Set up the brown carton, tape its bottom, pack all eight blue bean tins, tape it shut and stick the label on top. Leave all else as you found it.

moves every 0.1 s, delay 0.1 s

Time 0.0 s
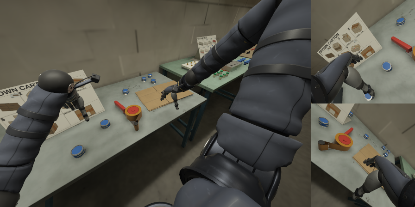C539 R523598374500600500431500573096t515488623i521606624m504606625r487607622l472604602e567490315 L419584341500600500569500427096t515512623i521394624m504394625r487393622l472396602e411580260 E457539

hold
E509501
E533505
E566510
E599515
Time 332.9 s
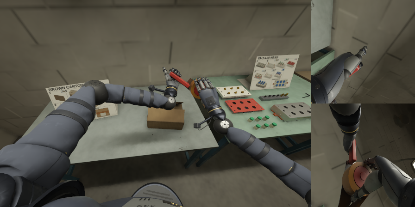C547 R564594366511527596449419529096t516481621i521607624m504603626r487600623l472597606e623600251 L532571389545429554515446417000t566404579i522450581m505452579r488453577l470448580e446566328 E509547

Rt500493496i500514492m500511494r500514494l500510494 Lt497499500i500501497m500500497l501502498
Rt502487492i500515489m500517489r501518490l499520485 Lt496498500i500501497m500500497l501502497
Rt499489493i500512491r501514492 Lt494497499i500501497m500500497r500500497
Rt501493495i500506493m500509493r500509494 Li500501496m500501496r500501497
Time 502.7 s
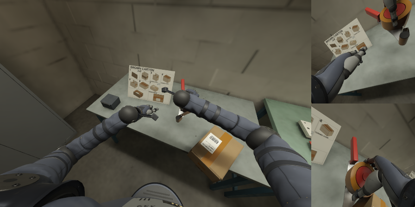C547 R551617366519595526556468577096t515485622i522606624m504602625r487600622l472597606e596590293 L492631344512599506476508403000t565404580i523419605m504416612r487421606l468431591e411616286 E509547

R505489498513493490500e513494495 L505499511509511512500
R505489498513493489500t496537502i498471505e513494495 L505499512509511512500
R505489498514493489500e512495494 L505499512509511512500
R505489498513493490500e512495494 L505498511509511512500
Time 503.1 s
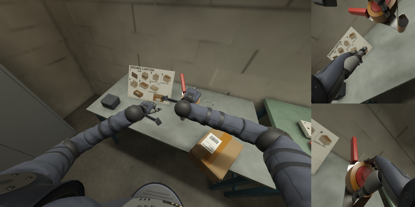C547 R553612366530584546540445573096t515485622i522606624m504602625r487600622l472597606e601588290 L493631350495598518458515410000t565404580i523419605m504416612r487421606l468431591e413613291 E509547

R505489499513493490500e512495494 L504498511509511512500
R505490499513493489500e511496494 L504498511509510513500
R505490498513493489500e511496493 L504497512510510513500
R506490498513493490500e510496493 L504497511509510513500
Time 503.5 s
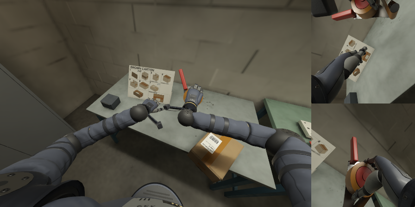C547 R556607367536568564523427564096t514485622i522606624m504602625r487600622l472597606e607586288 L495630356481592533442517420000t565404580i523419605m504416612r487421606l468431591e415610296 E509547

R506490499514493490500e511496492 L503496511509509513500
R506490499514493489500e511496492 L504495512509509513500
R506490499513493489500e511494493 L504495512509509514500
R506490499513493489500 L504495511509509514500
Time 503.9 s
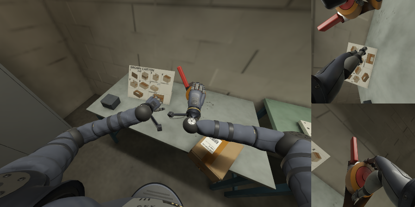C547 R558603367538547580504413549096t514485622i522606624m504602625r487600622l472597606e611585284 L496628362469582549428513432000t565404580i523419605m504416612r487421606l468431591e417607301 E509547

R506490499513493490500t497536502m502483500 L503494511509509514500
R506490499513493490500 L503494511509509514500
R506491500513494490500 L504494511509509514500
R504494500508496493500 L504493511509508514500
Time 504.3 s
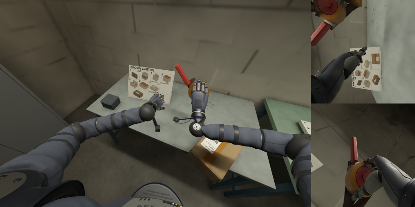C547 R561598367534525591485406531096t514485622i522606624m504602625r488600622l472597606e616582281 L497625367461567563418505443000t565404580i523419605m504416612r487421606l468431591e418603305 E509547

L504493510509508514500
L503492510509508515500
L503492510509507515500
L504491510509507515500
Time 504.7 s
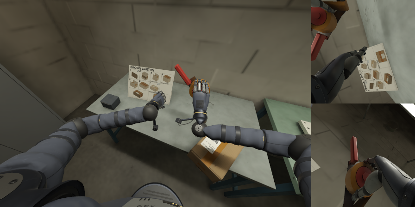C547 R562597367533520592481406527096t514485622i522606624m505602625r488600622l472597606e617582280 L499621373456548576412493453000t565404580i523419605m504416612r487421606l468431591e420600309 E509547

L504491510509507515500e504488510
Rt497535502i497471504r501492501 L504491510508507515500
R500499499501500500500 L504491510509506515500
L504490509509506515500
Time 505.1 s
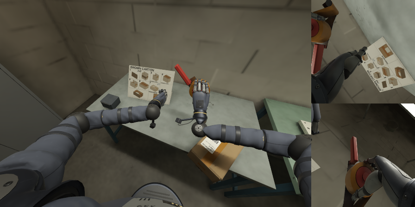C547 R562597367533520592481406527096t514485622i522606624m504602625r488600622l472597606e617582280 L500617378456527585411478461000t565404580i523419605m504416612r487421606l468431591e422595313 E509547

L504490508509506515500
L504490508509506515500
L505489508509506515500
L505489508509505516500
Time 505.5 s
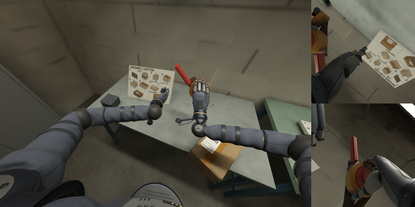C547 R562597367533519592481406526096t514485622i522606624m504602625r488600622l472597606e617582280 L503612382460505591414463464000t565404580i523419605m504416612r487421606l468431591e424592316 E509547

Rt498534502m501482500 L505489508509505516500
L505489507509505515500
L505489507509505515500e503487507
L505489507509505516500
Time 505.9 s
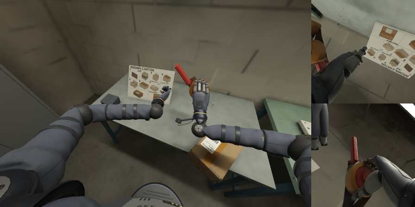C547 R562597367533519592481406527096t515485622i522606624m504602625r488600622l472597606e617582280 L505607385468484593422449464000t565404580i523419605m504416612r487421606l468431591e426588318 E509547

L504488507510504516500
L505489506510504515500
L506489506509504515500
L505489505509503516500
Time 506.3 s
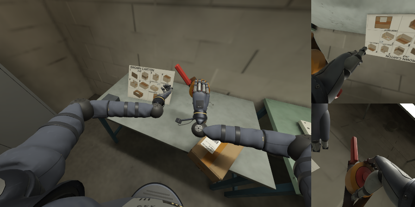C547 R562597367533519592481406527096t515485622i522606624m504602625r488600622l472597606e617582280 L508601388480464591433437461000t565404580i523419605m504416612r487421606l468431591e428583321 E509547

L505488505510503516500
L506489505510503516500
L506489505509503516500
Rt496533502i497470504r502492501 L506489504509503516500e504487505
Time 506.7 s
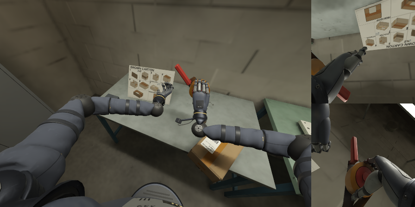C547 R562597367533519592481406527096t515485622i522606624m504602625r488600622l472597606e617582280 L511596391495448585448429454000t565404580i523419605m504416612r487421606l468431591e430580323 E509547

L505489504510502516500e504487505
L505489504510502515500e504489504
L506490504510502515500e505489504
L506490503510502516500e503490503
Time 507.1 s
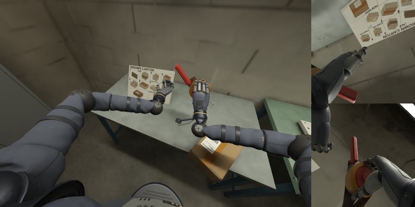C547 R562597367533519592481406527096t515485622i522606624m504602625r488600622l472597606e617582280 L514591393511437577463426444000t565404580i523419605m504416612r487421606l468431591e431575324 E509547

L506490502510502516500e503490503
L505490503510501516500
L506490503511501515500
L505491503510501515500
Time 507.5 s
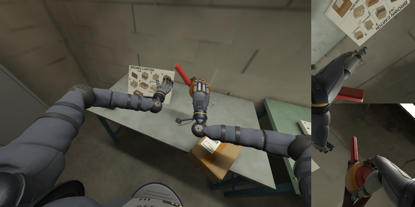C547 R562597367533519592481406527096t515485622i522606624m504602625r488600622l472597606e617582280 L518587394529431566480428434000t565404580i523419605m504416612r487421606l468431591e433570326 E509547

L505491503510501516500
L505491502511501516500
L505491502511500515500
L505492502510500515500
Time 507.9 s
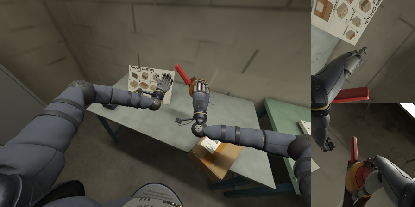C547 R562597367533519592481406527096t515485622i522606624m504602625r488600622l472597606e617582280 L521583395546430554495437423000t565404580i523419605m504416612r487421606l468431591e434566327 E509547

L506492502511500515500e504487502
L505493502511500516500e504487502
L505492502511500516500e504489502
L505492502511500515500e503487501
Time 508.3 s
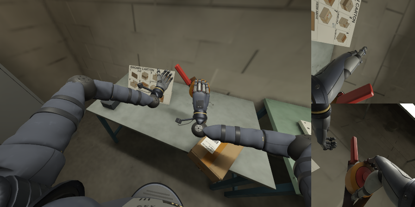C547 R562597367533519592481406527096t515485622i522606624m504602625r488600622l472597606e617582280 L524580395562435543508450414000t565404580i523419605m504416612r487421606l468431591e436561328 E509547

L504492502510500514500
L503494500506500509500
hold
hold
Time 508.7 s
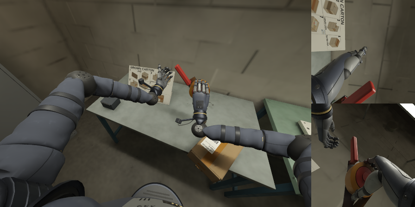C547 R562598367533519592481406527096t515485622i522606624m504602625r488600622l472597606e617582280 L526578396573441536515463408000t565404580i523419605m504416612r487421606l468431591e437557328 E509547

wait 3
R499498499 L499499499
hold
hold
R500498499
hold
L501498498
L507494496
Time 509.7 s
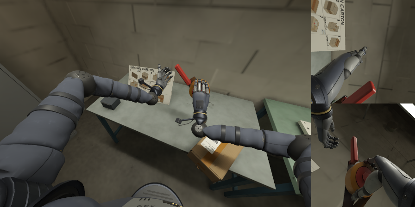C547 R562597367533519592481406527096t515485622i522606624m504602625r488600622l472597606e617582280 L526578396572441536515462409000t565404580i523419605m504416612r487421606l468431591e437557328 E509547

L515487493500499500500
L523481490
L528477488499499500500
L526479490
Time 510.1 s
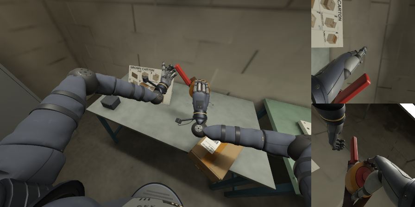C547 R562597367533519592481406527096t515485622i522606624m504602625r488600622l472597606e617582280 L533572393572441537516462409000t565404580i523419605m504416612r487421606l468431591e440555329 E509547

L521482492
L516485495
L514487495
R499499499t497532503i497469505r501492501 L509491497
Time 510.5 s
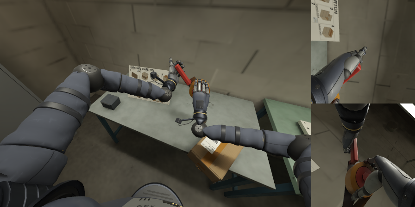C547 R562597367533519592481406526096t515485622i521606624m504602625r488599622l472597606e617582280 L542565390572442538516461409000t565404580i523419605m504416612r487421606l468431591e446552329 E509547

Lt501501500
hold
Rt492533502m503483500 Lt499500500i499512494m500512493r501512493l501509495
Lt499500500i499513493m500514492r501514492l502511493
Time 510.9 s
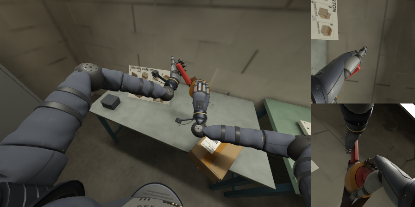C547 R562597367533519592482405526096t519484622i520605625m503601626r488598622l472597606e617582280 L544563389572442538516462409000t565405580i523420605m504416611r487422606l468432591e447551329 E509547

Li499512492m501513492r501513492l501510493
Rt490533502i499470504 Li500510491m501512490r500511491l501508492
Li500509491m500511490r500510490l500500501
Li500508490m500509489r500508489l500499501
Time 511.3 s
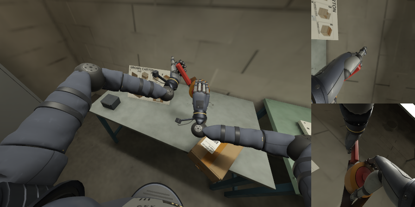C547 R562597367533519592482405526096t518484622i520605624m504601626r488598622l472597606e617582280 L544563389572441538516462409000t565405580i522436593m505435599r487440594l470443583e447551329 E509547

Rt489534502m503483500 Li500501500m500507489r501506489l500498502
Lm500506489r501506489
Li500501499m500506491r500500499l500502499
Rt488534502i500469505 Lm500501499r500501499l500502498
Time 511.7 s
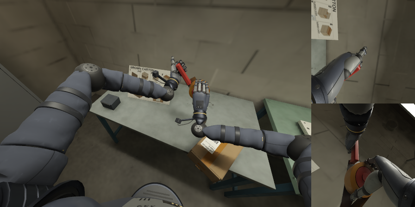C547 R562597367533520592482405527096t518484622i520605624m504601626r488598622l472597606e617582280 L544563389571441537516462409000t565405579i522439592m505444587r488448583l470442585e448551329 E509547

Li500502498m500501498r500501498l500502498
Li500503497m500501497r500501498l500502498
L500499501499498501500i500503496r500502497l500502497
Rt487535502i500470504 L500499502497497501500i500503496m500502496r500502497l501503497
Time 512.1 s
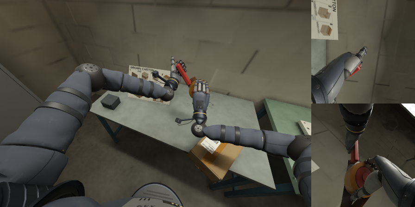C547 R562597367533520592483405527096t517484622i520605625m504601626r488598622l472597606e617582280 L544563389571441538516462409000t565405579i522441590m505446586r488448583l470444583e448551329 E509547

L500500502496497501500i500503496
L499499502497498502500m500502496r500502497
L499499503497498502500i500502496
L499498503497497501500i500502496m500502496r500502497l500501498
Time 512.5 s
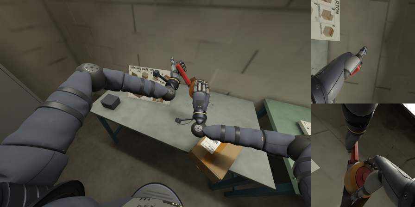C547 R561597367533521592483405527096t517484622i521604625m504601626r488598622l472597606e617582280 L543564391570442542519458411000t565405579i522444588m505447585r488450582l471446581e448551329 E509547

L499499503496497501500i501502496
L500499503496498502500i501502496m500502496r500501497l500501499
Li501502496r500501497l500501499
L499498501i500502496
